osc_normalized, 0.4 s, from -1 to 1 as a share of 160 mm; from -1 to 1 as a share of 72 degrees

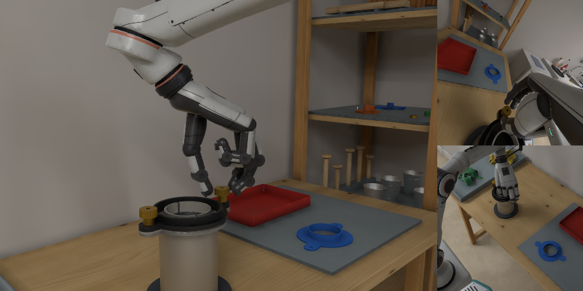R 601 72 192, -1 -3 -100, -41 -91 3, 31, tips 21 40 176, 33 92 178, 9 92 178, -14 57 94, -30 55 84. Base. Camera 27 574 404, 74 -64 -18, -65 -76 0

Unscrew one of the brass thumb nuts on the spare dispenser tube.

[-0.003, 0.002, -0.006, -0.004, -0.001, -0.113, 0.74, 0.001, 0.023, 0.000, 0.000, -0.037, 0.000, 0.000, -0.038, 0.000, 0.000, 0.000, 0.000, 0.000, 0.000, 0.000, 0.000, 0.000, 0.000]
